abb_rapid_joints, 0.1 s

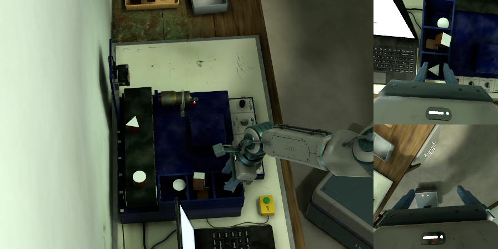R joints 48 0 68 0 -116 0, 724 -239 1111, 0 0 -100, 0 -100 0, 110. L joints -41 75 94 48 -39 67, 340 686 915, 24 24 -94, 70 -71 0, 39. Torso joints 943. Camera -93 1339 2386, 36 -41 -84, -75 -66 0
T_ROB_R: MoveAbsJ [48.0,0.1,67.6,0.0,-115.6,0.0], vmax, fine, tool0;
T_ROB_R: g_MoveTo 110.0;
T_ROB_L: MoveAbsJ [-41.1,75.0,93.5,47.7,-39.2,66.8], vmax, fine, tool0;
T_ROB_L: g_MoveTo 39.3;
Set_torso [943.1];

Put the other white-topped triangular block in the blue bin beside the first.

T_ROB_L: MoveAbsJ [-37.5,73.9,93.7,48.4,-41.6,63.8], vmax, fine, tool0;
T_ROB_L: g_MoveTo 42.3;
